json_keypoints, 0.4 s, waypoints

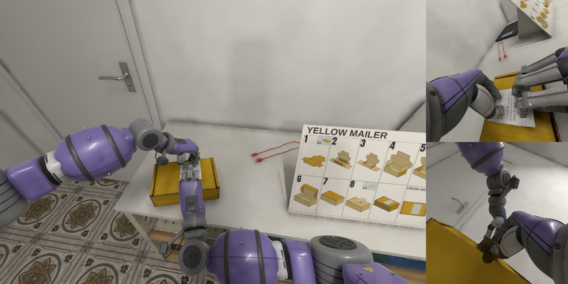R 486 111 862, 87 16 -47, 46 12 88, 8, tips 15 36 124, 21 59 125, 3 59 125, -12 55 121. L 555 121 850, 2 -1 -100, -68 74 -2, 14, tips 15 -32 124, 21 -61 125, 4 -61 125, -13 -62 122. Base. Camera 172 6 1312, 75 6 -66, 8 -100 0
{"right": {"points": [381.8, 92.2, 917.9, 479.6, 109.8, 849.3, 492.2, 113.2, 873.8], "thumb": [14.7, 36.0, 124.3], "index": [21.1, 58.7, 124.7], "middle": [3.5, 58.8, 125.3], "ring": [-12.4, 54.8, 121.1]}, "left": {"points": [552.3, 122.2, 970.0, 543.1, 133.0, 849.6, 566.0, 108.1, 850.4], "thumb": [14.7, -32.5, 124.0], "index": [21.0, -61.3, 125.4], "middle": [4.2, -61.5, 125.2], "ring": [-12.5, -62.2, 121.9]}, "base": [0.0, 0.0, 0.000]}

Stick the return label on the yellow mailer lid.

{"right": {"points": [381.8, 92.2, 918.0, 476.0, 108.9, 842.3, 496.0, 114.2, 880.9], "thumb": [14.7, 25.3, 123.8], "index": [21.1, 63.7, 125.8], "middle": [3.5, 63.8, 125.5], "ring": [-12.4, 64.8, 121.1]}, "left": {"points": [551.3, 122.7, 965.1, 540.4, 134.8, 844.8, 565.5, 107.5, 845.5], "thumb": [16.4, -30.1, 124.4], "index": [21.0, -61.4, 125.6], "middle": [4.2, -62.3, 125.4], "ring": [-12.6, -62.2, 121.1]}, "base": [0.0, -0.2, 0.000]}
